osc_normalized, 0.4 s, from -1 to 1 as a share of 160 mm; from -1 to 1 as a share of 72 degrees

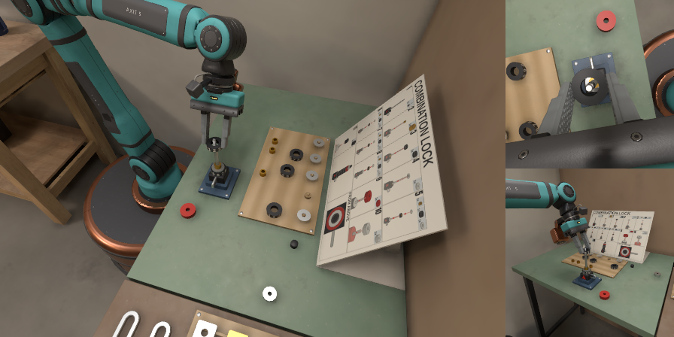R 347 -276 161, -14 -39 -91, -94 34 0, 37. Camera 406 -769 655, 4 63 -78, 100 -6 0

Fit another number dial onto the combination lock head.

[-0.001, -0.003, -0.305, 0.000, 0.000, 0.000, 0.44]
